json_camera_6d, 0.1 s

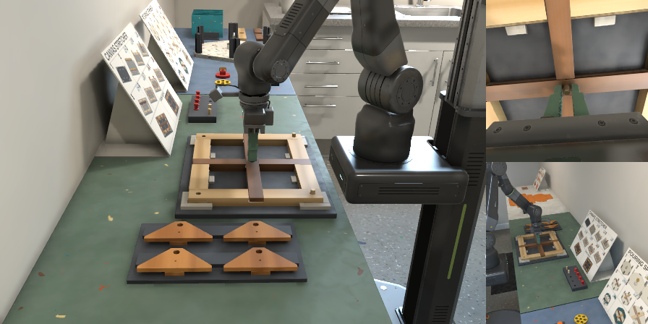R 22 -19 1224, -2 91 42, -3 -42 91, 15. Base. Camera 1396, 2 -91 -42
{"arm": {"position": [0.022, -0.019, 1.224], "rotation": [-0.999, -0.003, -0.035, -0.030, -0.420, 0.907], "gripper": 0.015}, "base": [0.000, 0.000, 0.000]}

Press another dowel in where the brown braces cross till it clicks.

{"arm": {"position": [0.022, -0.023, 1.222], "rotation": [-0.999, -0.003, -0.035, -0.030, -0.421, 0.906], "gripper": 0.024}, "base": [0.000, 0.000, 0.000]}
